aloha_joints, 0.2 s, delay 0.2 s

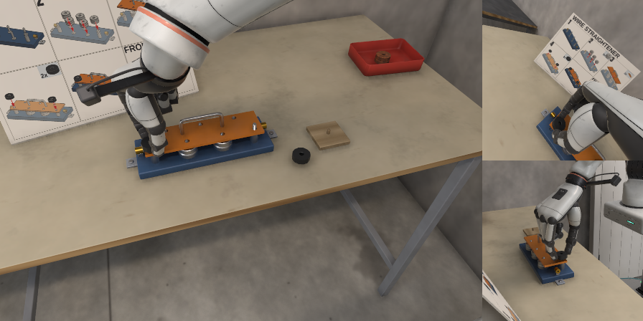R joints -32 24 101 -36 25 36, 641 341 75, 0 0 -100, 97 25 0, 15, tips 21 40 176, 21 92 178, 10 62 94, -14 58 84, -30 58 76. Torso joints 465. Camera 139 359 507, 65 -25 -72, -36 -93 0
[-0.560, 0.422, 1.766, -0.632, 0.434, 0.630, 0.11, 0.021, 0.040, 0.176, 0.021, 0.092, 0.178, 0.010, 0.062, 0.094, -0.014, 0.058, 0.084, -0.030, 0.058, 0.076, 0.465]

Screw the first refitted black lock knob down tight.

[-0.581, 0.425, 1.762, -0.750, 0.489, 0.793, 0.00, 0.022, 0.049, 0.174, 0.023, 0.082, 0.176, 0.010, 0.063, 0.090, -0.015, 0.059, 0.080, -0.030, 0.059, 0.073, 0.465]
